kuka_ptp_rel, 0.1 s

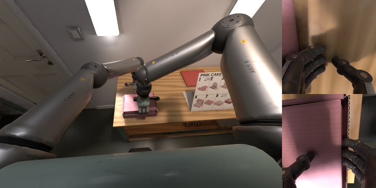R joints 106 12 -121 114 -59 0 8, 438 -39 922, 7 0 -100, -100 0 -7, 56, tips 0 -38 144, 23 36 146, 0 36 146, -23 36 146. L joints 84 -8 -118 42 -67 15 -35, 626 -9 842, 0 0 -100, 100 1 0, 10, tips 0 14 145, 23 -14 147, 0 -13 146, -23 -13 146. Torso joints 785. Base. Head -4 54. Camera 130 -6 1502, 58 -4 -81, -7 -100 0

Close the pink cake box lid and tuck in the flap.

R: PTP_REL {A1 -0.46, A2 0.13, A3 -0.03, A4 -0.78, A5 0.15, A6 1.46, A7 -1.01}
R: GRIP(59.2)
L: PTP_REL {A1 -0.02, A2 -0.04, A3 -0.03, A4 -0.08, A5 0.00, A6 0.03, A7 -0.03}
L: GRIP(10.5)
